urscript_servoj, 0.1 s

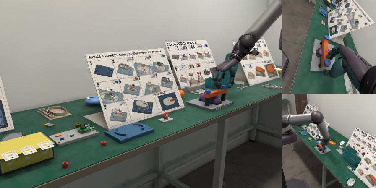R joints 56 74 36 101 1 21 -108, 457 -64 889, 0 0 -100, 40 92 0, 44, tips 15 17 125, 24 76 125, 6 76 125, -10 40 66, -22 39 59. Torso joints 869. Base. Camera -227 1056 1187, 73 -63 -27, -65 -76 1
servoj([0.9757, 1.2930, 0.6369, 1.7627, 0.0128, 0.3654, -1.8840])
rq_move(138)
set_thumb([0.015, 0.017, 0.125])
set_index([0.024, 0.076, 0.125])
set_middle([0.006, 0.076, 0.125])
set_ring([-0.010, 0.040, 0.066])
set_little([-0.022, 0.039, 0.059])
set_torso([0.869])
set_base([0.000, 0.000, 0.0000])

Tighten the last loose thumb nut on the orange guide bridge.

rq_move(162)
set_thumb([0.015, 0.022, 0.125])
set_index([0.024, 0.071, 0.125])
set_middle([0.006, 0.071, 0.125])
set_little([-0.021, 0.039, 0.059])
set_base([0.000, 0.000, -0.0003])
